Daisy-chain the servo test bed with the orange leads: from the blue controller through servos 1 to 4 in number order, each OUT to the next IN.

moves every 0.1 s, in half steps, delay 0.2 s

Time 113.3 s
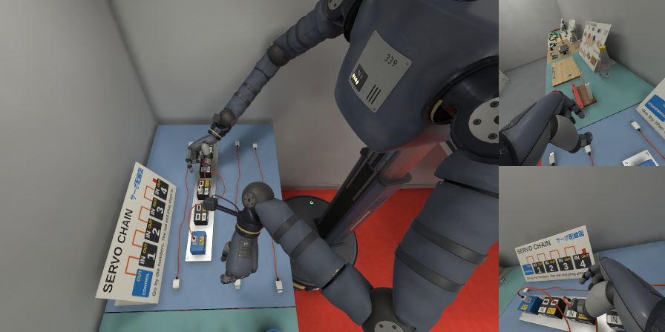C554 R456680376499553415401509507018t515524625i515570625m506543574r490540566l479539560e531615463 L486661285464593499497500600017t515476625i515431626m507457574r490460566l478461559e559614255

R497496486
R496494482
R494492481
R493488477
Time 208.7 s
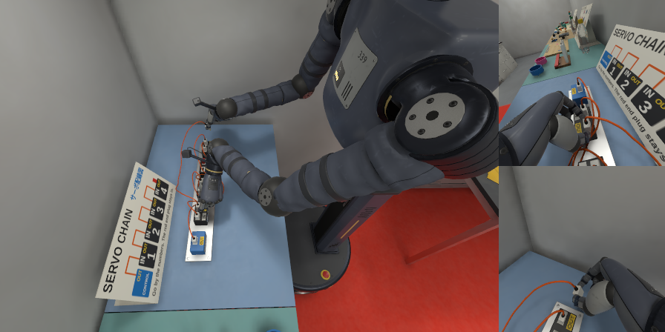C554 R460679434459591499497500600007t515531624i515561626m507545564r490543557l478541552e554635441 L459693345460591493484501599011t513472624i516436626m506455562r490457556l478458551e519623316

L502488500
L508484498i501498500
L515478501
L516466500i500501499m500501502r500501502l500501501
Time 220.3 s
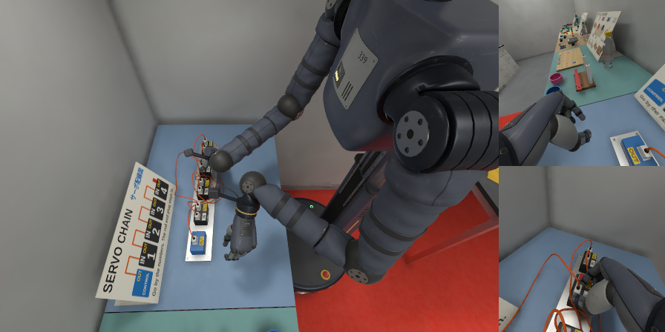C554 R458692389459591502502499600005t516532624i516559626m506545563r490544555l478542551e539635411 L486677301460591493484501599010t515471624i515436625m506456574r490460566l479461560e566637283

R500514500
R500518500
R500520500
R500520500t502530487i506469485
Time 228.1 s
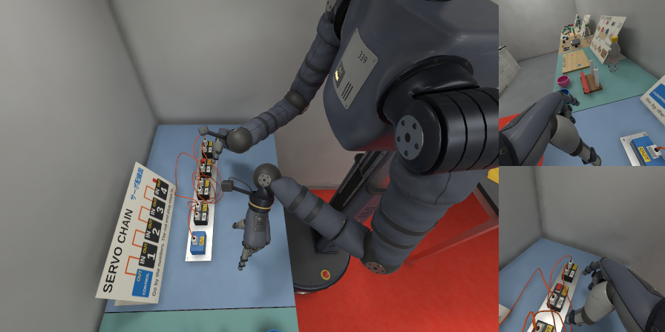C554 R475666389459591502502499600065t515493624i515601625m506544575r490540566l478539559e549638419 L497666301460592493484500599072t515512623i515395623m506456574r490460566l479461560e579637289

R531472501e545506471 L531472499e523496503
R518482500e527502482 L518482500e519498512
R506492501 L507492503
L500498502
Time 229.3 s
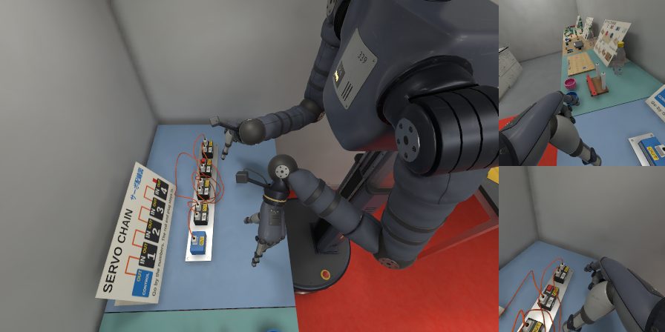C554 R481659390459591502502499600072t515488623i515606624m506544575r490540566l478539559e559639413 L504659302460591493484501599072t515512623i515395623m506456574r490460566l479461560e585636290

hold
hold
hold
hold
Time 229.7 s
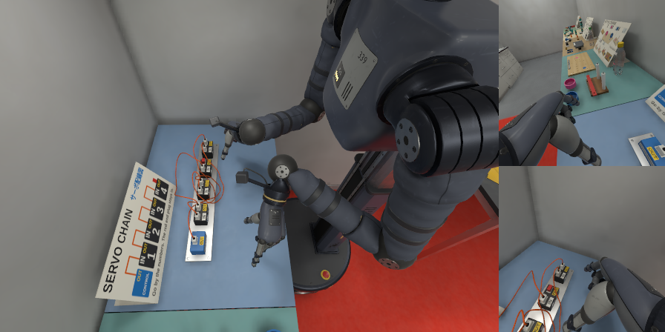C554 R481659389459591502502499600072t515488623i515606624m506544575r490540566l478539559e559639413 L504659301460591493484501599072t515512623i515395623m506456574r490460566l479461560e585636290

hold
hold
hold
hold
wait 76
done
